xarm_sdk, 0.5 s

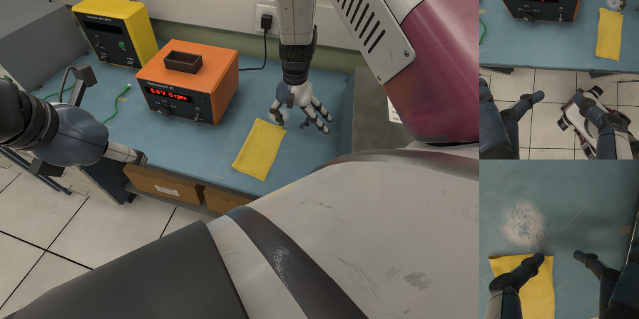R 475 -386 31, -10 -10 -99, -72 -68 14, 45, tips 0 -32 145, 23 102 129, 0 30 147, -23 99 132. L 427 46 192, 30 -32 -90, -72 -69 1, 45, tips 0 32 145, 23 -103 129, 0 -31 147, -23 -100 131. Camera 125 -33 505, 52 -26 -82, -45 -89 0
right.set_servo_cartesian([475.1, -385.6, 30.7, 172.1, -0.2, -46.5])
right.set_gripper_position(301)
right.move_thumb(0.0, -32.3, 144.8)
right.move_index(23.0, 102.3, 129.3)
right.move_middle(0.0, 30.0, 146.6)
right.move_ring(-23.0, 99.3, 132.1)
left.set_servo_cartesian([426.8, 45.9, 192.2, 179.5, -25.8, -46.1])
left.set_gripper_position(301)
left.move_thumb(0.0, 31.7, 145.4)
left.move_index(23.0, -102.7, 129.2)
left.move_middle(0.0, -30.6, 146.9)
left.move_ring(-23.0, -100.5, 131.1)

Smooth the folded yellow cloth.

right.set_servo_cartesian([474.1, -384.9, 23.7, 172.1, -0.3, -46.5])
right.set_gripper_position(305)
right.move_thumb(0.0, -32.9, 144.6)
right.move_index(23.0, 102.4, 129.3)
right.move_middle(0.0, 30.6, 146.6)
right.move_ring(-23.0, 103.2, 128.3)
left.set_servo_cartesian([427.0, 45.9, 192.2, 179.5, -25.7, -46.1])
left.set_gripper_position(305)
left.move_thumb(0.0, 32.2, 145.2)
left.move_index(23.0, -102.2, 129.8)
left.move_middle(0.0, -31.4, 146.8)
left.move_ring(-23.0, -103.3, 128.3)
